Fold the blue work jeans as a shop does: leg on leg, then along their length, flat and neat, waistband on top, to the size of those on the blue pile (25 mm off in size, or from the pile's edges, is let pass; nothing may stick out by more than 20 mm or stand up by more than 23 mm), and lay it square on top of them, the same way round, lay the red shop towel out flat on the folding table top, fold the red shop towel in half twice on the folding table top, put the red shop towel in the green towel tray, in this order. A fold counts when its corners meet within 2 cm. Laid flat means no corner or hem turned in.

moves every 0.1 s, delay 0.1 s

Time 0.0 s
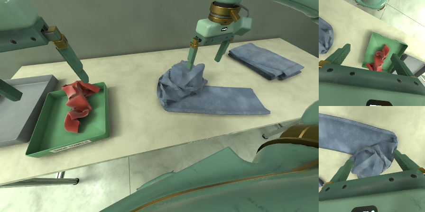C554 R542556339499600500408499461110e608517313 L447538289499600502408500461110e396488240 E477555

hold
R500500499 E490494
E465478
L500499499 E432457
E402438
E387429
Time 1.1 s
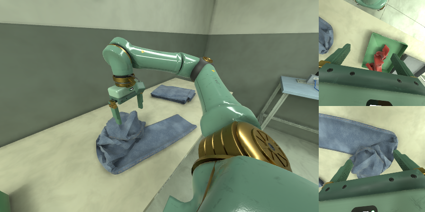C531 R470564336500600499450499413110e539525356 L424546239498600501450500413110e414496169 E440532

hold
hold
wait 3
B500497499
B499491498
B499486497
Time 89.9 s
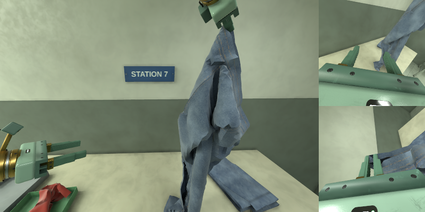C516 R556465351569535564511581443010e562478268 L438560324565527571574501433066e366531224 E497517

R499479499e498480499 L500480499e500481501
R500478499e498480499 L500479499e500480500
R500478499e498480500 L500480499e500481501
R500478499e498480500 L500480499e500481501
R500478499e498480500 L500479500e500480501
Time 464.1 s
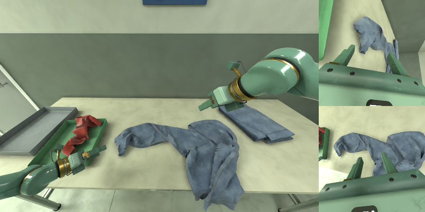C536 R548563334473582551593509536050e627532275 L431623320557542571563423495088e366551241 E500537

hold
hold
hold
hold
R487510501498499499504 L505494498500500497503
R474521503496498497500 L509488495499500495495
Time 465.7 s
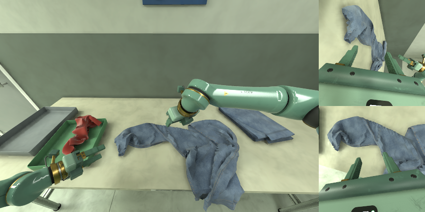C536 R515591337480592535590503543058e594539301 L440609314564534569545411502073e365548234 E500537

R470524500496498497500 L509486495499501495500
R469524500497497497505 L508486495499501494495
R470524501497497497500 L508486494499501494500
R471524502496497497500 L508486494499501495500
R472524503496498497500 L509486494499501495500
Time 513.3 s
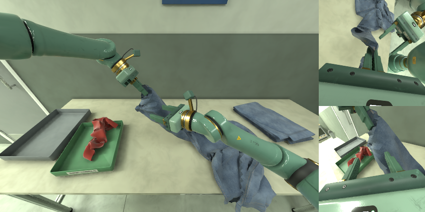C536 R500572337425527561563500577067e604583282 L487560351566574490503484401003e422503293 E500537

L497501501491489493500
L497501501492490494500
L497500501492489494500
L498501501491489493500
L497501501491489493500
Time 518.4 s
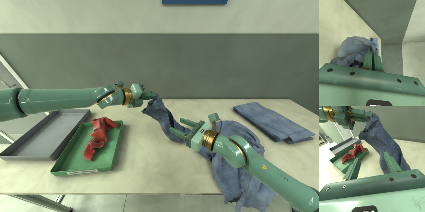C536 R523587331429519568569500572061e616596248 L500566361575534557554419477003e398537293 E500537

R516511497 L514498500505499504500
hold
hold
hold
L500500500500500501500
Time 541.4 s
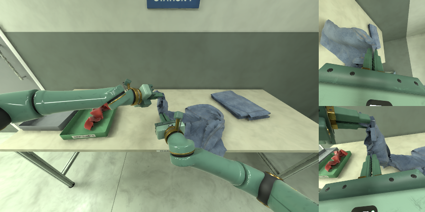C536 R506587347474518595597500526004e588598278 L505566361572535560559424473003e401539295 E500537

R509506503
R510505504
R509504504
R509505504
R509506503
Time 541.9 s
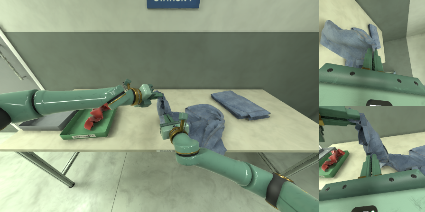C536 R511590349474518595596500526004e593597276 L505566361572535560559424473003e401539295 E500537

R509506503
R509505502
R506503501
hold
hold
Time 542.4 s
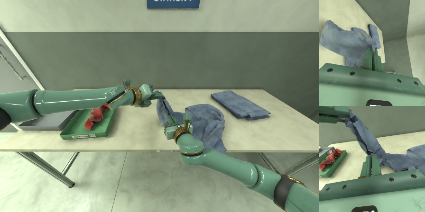C536 R515593351474518595596500526004e596596275 L505567361572535560559424473003e401539295 E500537

hold
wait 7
R499500499500499498500 L497499499
R499499498500498495500 L495499498499500499500
R499498498499497493500 L493499497498499499500
R499498498498497493500 L493500497498499499500
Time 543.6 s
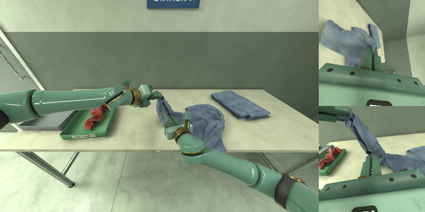C536 R515592351473519594596494529004e597594276 L503567361572536559559423475003e400539294 E500537

R500498498498497493500 L492500497498500499500
R500498498499497492500 L491500497498500499500
R500497497499497491500 L490500496497499499500
R500497497498497490500 L490502496497499498500
R500497498498496489500 L489503495497500498500
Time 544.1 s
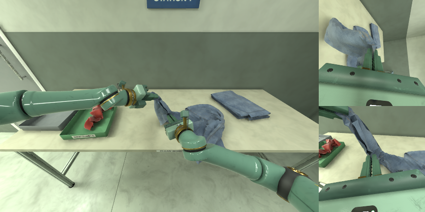C536 R515591350471526592592481534004e598590280 L499567359572537558557421479003e396538291 E500537

R500496499498496489500 L488503494497500498500
R499496498498496489500 L488503493496499499500
R499496498498496489500 L488504493496499499500
R499494499498496488500 L488504494496499498500e492495493
R500494500498496488500 L488504494496499498500
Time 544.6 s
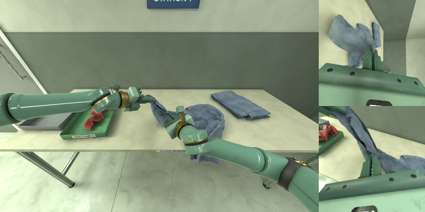C536 R514589349470535589583463542004e599584285 L492570356573538557555418485003e391537287 E500537

R499494500498495488500 L488504494497500498500
R499494500497495488500 L488505493497500499500
R499493500497496488500 L488505493496499499500
R499493499498496489500 L489505493496499498500
R498493499498496489500 L490505493496500498500
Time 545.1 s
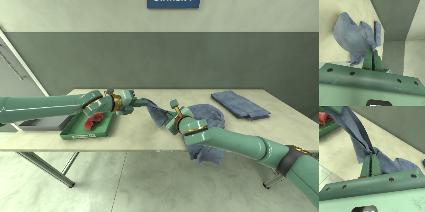C536 R514585349471544585569448550004e598577290 L486572353574540555552415492003e387536283 E500537

R497492500498496489500 L490505494496500499500
R497492500498497489500 L491505494497499499500
R498493500499497490500 L492504494497499499500
R498494500499497491500 L493504494497500499500
R498494500498497491500 L493504494497500499500
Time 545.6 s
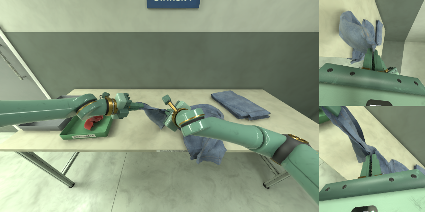C536 R512582349475551582555438556004e595570295 L482575350574541553550413497003e384535280 E500537

R498495499498497492500 L494504495497499499500
R498495499499498493500 L494504496498499499500
R499496500499498493500 L495503496498500499500
R499497500499498494500 L496502496498500499500
L497501498
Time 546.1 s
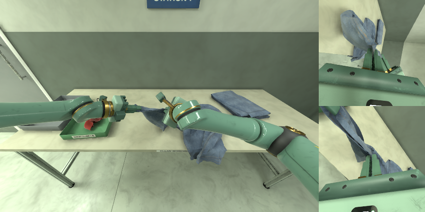C536 R511580349478557579543433560004e592566298 L479577348575541552548412501003e382535278 E500537

hold
R501499500 L499500499
hold
hold
hold
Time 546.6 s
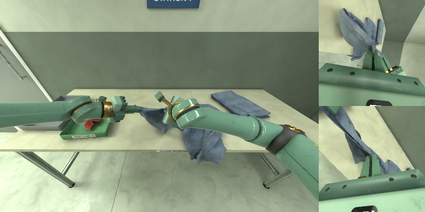C536 R510579349478557579542432561004e592566298 L479577348575542552548412501003e382535278 E500537

hold
hold
R504499500
R507500500
R508500500
R507499500
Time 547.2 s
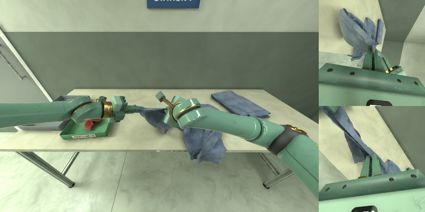C536 R512580349478557579542432561004e594565298 L479577348575541552548412501003e382535278 E500537

R504499500
R502499500500501500495
hold
hold
hold
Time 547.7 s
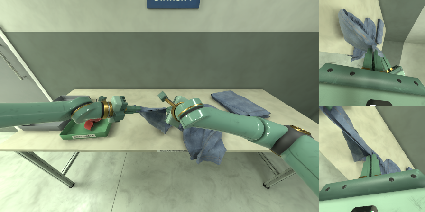C536 R513579350478557579542432560002e594565297 L479577348575542552548412501003e382535278 E500537

hold
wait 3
R503500500
R505500500
R507499500
R507498500
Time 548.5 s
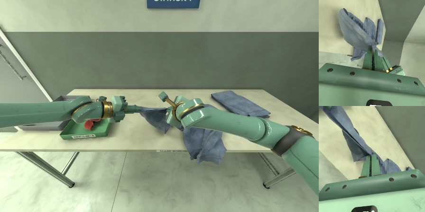C536 R514579350478557579542433561002e595565297 L480577348575541551548412501003e382535278 E500537

R506499500
hold
hold
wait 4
R501503500 L494504500500500502500
R499507500 L491508500
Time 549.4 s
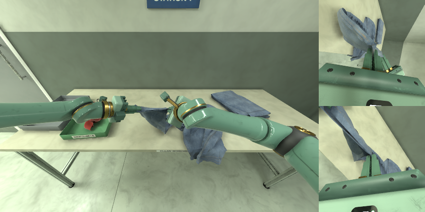C536 R515580349477557579542433561002e596565296 L480577348575541551548412501003e383535278 E500537

R497510500500502500500 L489511499499499502500
R496510499500503500500 L488512499499499503500
R496512499500503499500 L488513500499500503500
R496513500499503499500 L488514500499500503500
R495514500 L487516500499500503500
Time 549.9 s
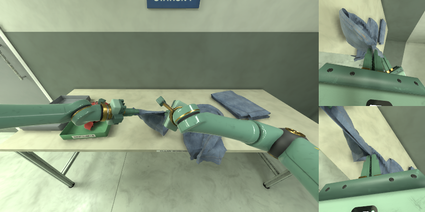C536 R511586349479558579543433561002e592569297 L476583348575544550550413501003e383533278 E500537

R493515499500503500500 L486517500499500503500
R492517499500503500500 L485517500499499504500
R491518498499503499500 L485518500499499504500
R491518498499503499500 L484520500499500504500
R490518499499503500500 L484520500499500504500e503494502
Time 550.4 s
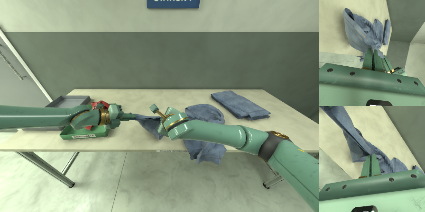C536 R505594348481560578544434561002e585574297 L470592349573548549554416503003e384531279 E500537

R490519499499504500500 L484519500499500504500
R489520498 L483519500499500504500
R488521498499503499500 L483520500499500504500e502500502
R487522498499503499500 L483522500498500504500
R487521498499503500500 L482523499498500504500
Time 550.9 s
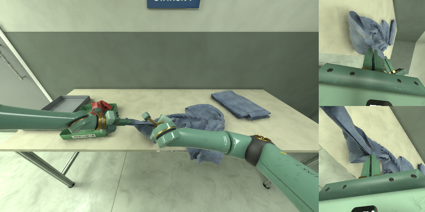C536 R498605347485562577546435561002e576579297 L464602348571552548558419503003e386530281 E500537

R487521498499503500500 L483522499499500504500
R487521498499503500500 L483521499499500504500e499507500
R487521498499503500500 L483520500499500504500
R488519498 L483519500499500504500e499508500
R490519498499502500500 L484520500499500504500
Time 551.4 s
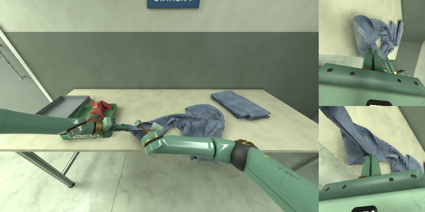C536 R490617346488563577549436560002e567583296 L456613349568557546562422505003e386534282 E500537

R490517499499503500500 L485519501499499504500
R490517499499503499500 L486519500499500504500
R489517499499503499500 L485518499499500504500
R489517499 L486517499e500507501
R491516499499502500500 L488516500499500503500
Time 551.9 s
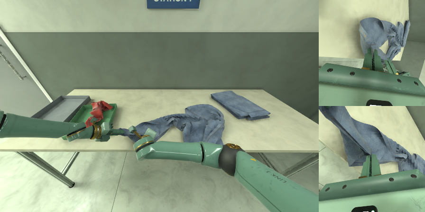C536 R483626346491565576550437559002e558586294 L450623349566561544566425506003e387537283 E500537

R492515499 L488515501499500503500
R492512499499502500500 L489514501499500503500
R493512499 L489513501500500503500
R494511499500502500500 L490512500500500503500
R495510499500502500514 L492511499499500502514
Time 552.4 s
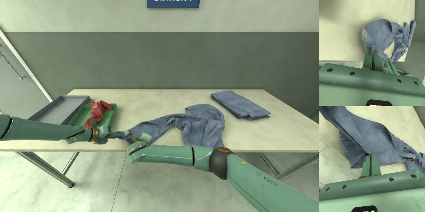C536 R479633345493566575551438559002e552588292 L445630349564564543568427506003e388541284 E500537

L494506499499499502513
R498502499 L498502499
hold
R500500499500500500517 L501500500500500500517
R500499499
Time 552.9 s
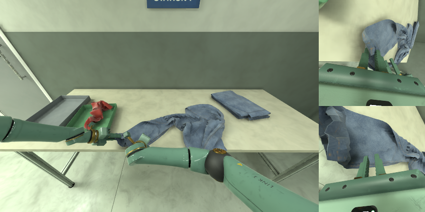C536 R477635345494566575552438558030e550588291 L443632349562565543570429507016e388541284 E500537

hold
hold
hold
hold
R500500500500500500511 L500499499500501500511
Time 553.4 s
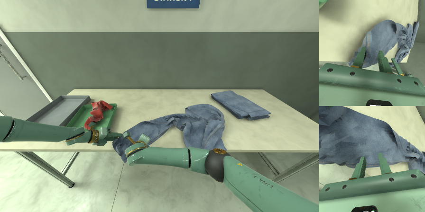C536 R477635345494566575552438558033e550588291 L443632349562565543570429507033e388541284 E500537

hold
L500500500500500500500
R500499499
R500497497500500501503 L498498498
R501486484 L489490493
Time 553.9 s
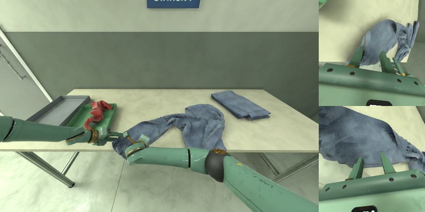C536 R477635345494566575552438559048e551588291 L443632349563565543570429507044e388541284 E500537

R503474471500500500503 L479482488500500500505
R504472470501501502500 L477477486
R505478478502503504500 L482478487500499500500
R506485484504506508500 L491482488501497497500
R508488487506508511504 L499484487501494494504
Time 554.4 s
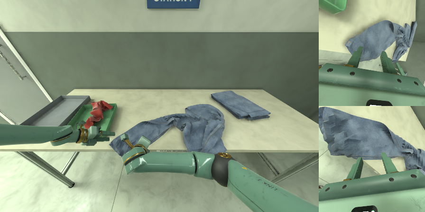C536 R479624333493564576557440556050e556593288 L434623343562565544569428508049e377537271 E500537

R510489489506509513500 L501485486502492493500
R513489490506509513500 L500484487502490492503
R514490492507509513500 L501486487502490492500
R515491494507509513504 L502488487502490491500
R516493495506508512500 L502490488502491492500
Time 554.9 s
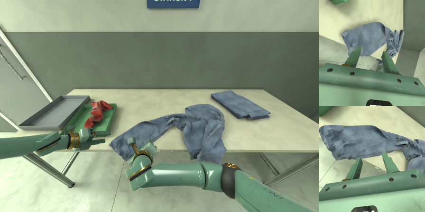C536 R485618328491553584578451539059e562600282 L434615336562555556557419515056e369543255 E500537

R517494496506507512500 L501491489502492492504
R515496497505506510500 L502493491502493494500
R511498499503504506500 L502496494501495496500
R509499500502503504500 L500497496501497497500
R508499500502503504505 L502498497501497497500
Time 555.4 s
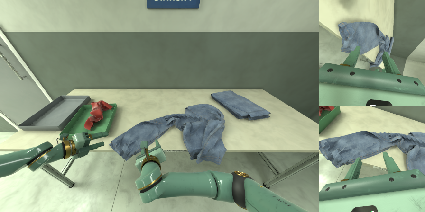C536 R492616326491545589589463527058e569602279 L435612332560547565546413520060e366551244 E500537

R508499500503503504500 L504498497501497497500
R508499500502503504500 L501498496501497497500
R506499500502502503497 L498498497501497498500
R503500500501501502500
hold
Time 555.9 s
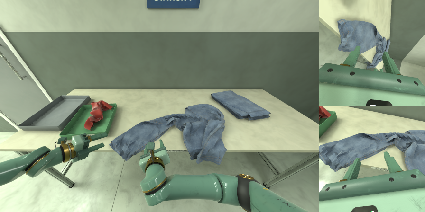C536 R496616326492541591592468522060e572603277 L435611330558543569541411521060e366557238 E500537

hold
hold
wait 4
L501499500
hold
hold
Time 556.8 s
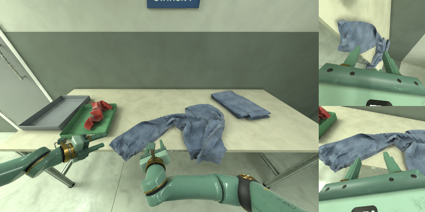C536 R496616326492542591592469522060e572603277 L435611331558543569541411521060e366557238 E500537

hold
B499497500
B498491500
B496483500
L502499499 B494474500
R502499499 B492466500
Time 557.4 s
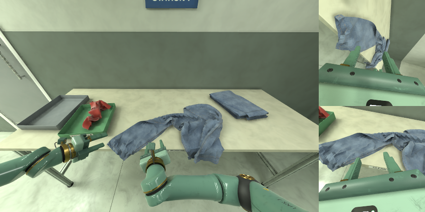C536 R496616326493542591592468522060e572603277 L435611330558543569541411521060e367557238 E500537

B490459500
B489453500
B488448500
B488446500
B487444501
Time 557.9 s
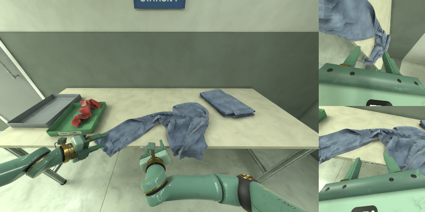C536 R496616326492542591592469522060e572603277 L435611330558543569541411521060e366557238 E500537

B487444501
B488446500
B488449500
B489453500
B491458500
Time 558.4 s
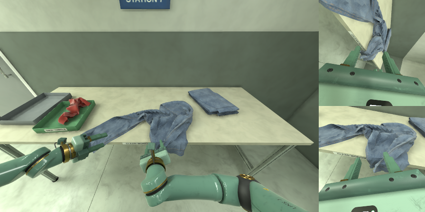C536 R496616326492541591592469522060e572603277 L435611330558543569541411521060e366557238 E500537

B492465500
B494473500
B496482500
B498491500
hold
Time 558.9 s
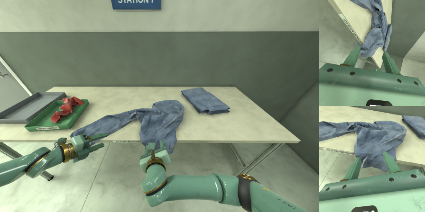C536 R496616326492541591592469522060e571603277 L435611330558543569541411521060e366557238 E500537

hold
hold
hold
hold
hold
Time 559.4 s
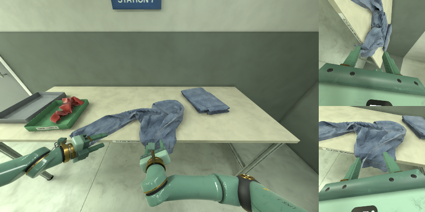C536 R496616326492541591592469522060e572603277 L435611330558543569541411521060e366557238 E500537

R504501499500498506500 L507501500503501498504
R509502499501497513504 L510502499506500497500
R511502499501496516500 L511504499507499497500
R509501499501496515500 L509504499508498496500
R509502498501496515500 L509504499508499496500
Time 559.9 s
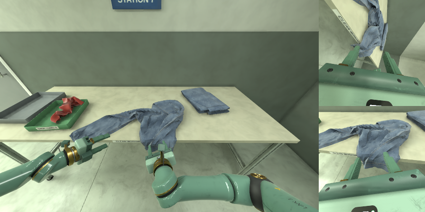C536 R500617326480538590596488527062e583601277 L439612330560533573536408512064e369569234 E500537

R509504498501496515500 L509505498507499496500
R510503498502496515500 L511503499507499496500
R510503499502496515500 L511503499508499496504
R510504499501496515500 L510503499508499496500
R510504499501496515500 L510503499508499496500
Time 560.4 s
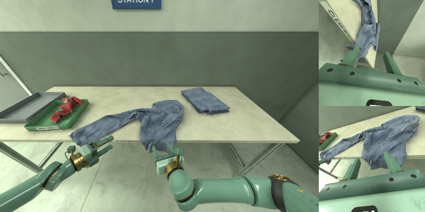C536 R505619326464528589593514533064e596597274 L444615329560519578530405500068e376583228 E500537

R510503499502496515503 L510503498507499496500
R510502498502496515500e518494492 L510503497507499497500e512516495
R510503497501496516497 L510503497507499496500
R511503498501496516496 L511503498507499496500
R511502498501496515500 L511504498508500496500
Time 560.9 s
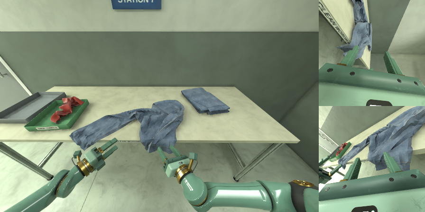C536 R510621325452514586583539540063e606594269 L450616328560504580523404488068e383593225 E500537

R511502498502496515500 L510503498508500496504
R510502498502496515500 L510503498507499496500e511512501
R510501498501497515500 L510503498507499496500
R510501498501497515500 L510503498507499496500
R511502498501496515500 L510503498507500496500
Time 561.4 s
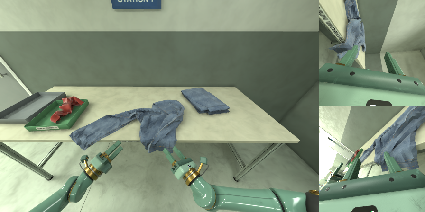C536 R515622324444498583567559546063e611594263 L455618327559489580517405474072e390599225 E500537

R512502498502496515500e503499496 L510504498507500497500e512509504
R512502498502496515504 L510504497507499497500
R511502498501496515500 L510504497507499496500e512509506
R512502498501496516497 L509504498507499496505
R512502499501497516500 L509504499508499496500
